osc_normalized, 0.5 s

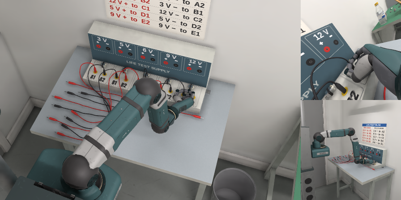R 694 -160 71, 92 34 -22, 35 -94 1, 0, tips 21 37 105, 19 52 107, 6 43 69. Base. Camera -316 -374 1517, 52 20 -83, 36 -93 0

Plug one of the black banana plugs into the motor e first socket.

[0.001, 0.001, 0.067, -0.003, 0.004, 0.002, 0.70, -0.019, -0.134, 0.046, -0.024, 0.150, 0.048, 0.000, 0.004, 0.026, 0.000, 0.000, 0.000]
